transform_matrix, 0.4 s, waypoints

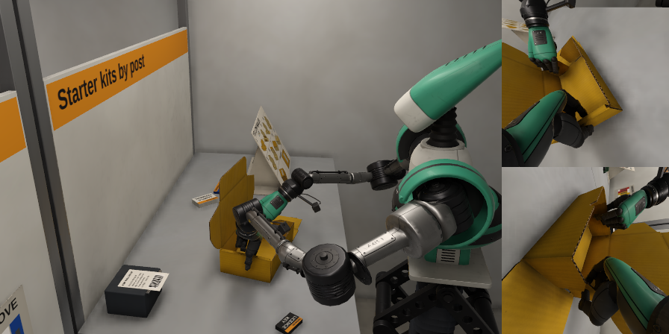R 538 -127 41, 60 -15 -79, 24 97 0, 0, tips 16 36 106, 19 50 107, 6 45 62, -10 43 56, -22 42 51. L 504 98 45, 14 19 -97, -3 98 19, 0, tips 16 -35 123, 17 -54 122, 7 -47 63, -10 -43 56, -22 -42 51. Base. Camera 190 1163 809, 26 -89 -38, -96 -28 0
right matrix: -0.762 0.242 0.600 0.538 0.190 0.970 -0.150 -0.127 -0.619 0.000 -0.786 0.041; gripper: 0.000; thumb: 0.016 0.036 0.106; index: 0.019 0.050 0.107; middle: 0.006 0.045 0.062; ring: -0.010 0.043 0.056; little: -0.022 0.042 0.051
left matrix: -0.989 -0.032 0.144 0.504 -0.004 0.982 0.190 0.098 -0.147 0.188 -0.971 0.045; gripper: 0.000; thumb: 0.016 -0.035 0.123; index: 0.017 -0.054 0.122; middle: 0.007 -0.047 0.063; ring: -0.010 -0.043 0.056; little: -0.022 -0.042 0.051
base: 0.000 0.000 0.000

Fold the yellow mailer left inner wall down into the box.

right matrix: -0.756 0.254 0.603 0.539 0.193 0.967 -0.166 -0.128 -0.625 -0.009 -0.780 0.039; thumb: 0.017 0.054 0.093; index: 0.024 0.035 0.095; ring: -0.011 0.042 0.056; little: -0.021 0.041 0.051
left matrix: -0.993 0.003 0.121 0.504 -0.012 0.992 -0.124 0.101 -0.121 -0.125 -0.985 0.052; thumb: 0.018 -0.053 0.116; index: 0.017 -0.049 0.120; middle: 0.007 -0.045 0.063; ring: -0.011 -0.043 0.056; little: -0.021 -0.041 0.051
base: 0.000 0.000 -0.001
